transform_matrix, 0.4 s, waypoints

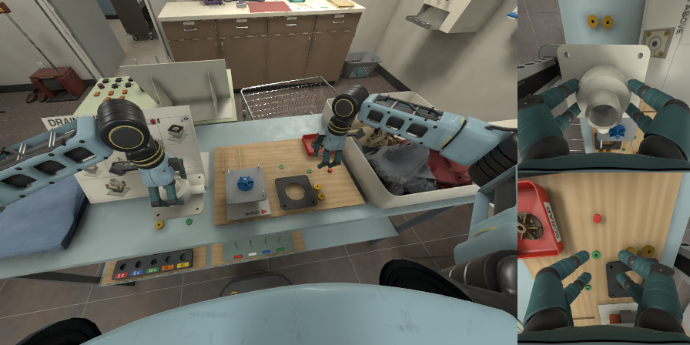R 481 -298 109, -1 1 -100, -100 8 1, 38, tips 18 -27 131, 19 27 131, -19 27 131, -19 -27 131. L 390 176 171, 0 0 -100, 100 0 0, 60, tips 19 38 125, 19 -38 125, -19 -38 123, -19 38 123. Base. Head -9 54. Camera 125 -12 583, 57 -9 -82, -15 -99 0
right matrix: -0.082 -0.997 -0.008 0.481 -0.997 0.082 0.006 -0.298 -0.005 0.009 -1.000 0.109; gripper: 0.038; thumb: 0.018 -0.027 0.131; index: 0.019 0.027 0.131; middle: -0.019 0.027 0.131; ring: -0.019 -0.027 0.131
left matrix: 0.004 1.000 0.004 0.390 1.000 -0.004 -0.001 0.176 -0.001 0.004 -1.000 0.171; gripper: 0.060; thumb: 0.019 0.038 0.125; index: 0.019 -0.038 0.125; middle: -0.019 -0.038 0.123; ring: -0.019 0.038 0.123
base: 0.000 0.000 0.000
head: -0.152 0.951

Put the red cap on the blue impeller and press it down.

right matrix: -0.004 -1.000 -0.001 0.488 -1.000 0.004 0.000 -0.339 0.000 0.001 -1.000 0.055
left matrix: 0.004 1.000 0.004 0.390 1.000 -0.004 0.000 0.176 0.000 0.004 -1.000 0.171; gripper: 0.044; thumb: 0.018 0.020 0.121; index: 0.019 -0.009 0.116; middle: -0.019 -0.009 0.115; ring: -0.020 0.009 0.114
